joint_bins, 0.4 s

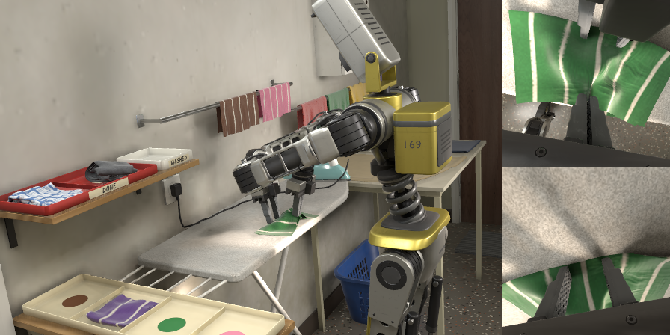R joints 75 14 -94 71 89 -84 -123, 453 -43 894, -20 0 -98, 1 -100 0, 40. L joints 67 9 -91 106 54 -94 96, 359 -38 925, 24 0 -97, 1 -100 0, 2. Torso joints 486. Base. Camera -519 1482 1513, 55 -80 -24, -84 -54 -10

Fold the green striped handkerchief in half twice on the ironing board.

126 128 127 127 127 129 128 79 128 128 128 128 128 128 128 0 128 128 128 128
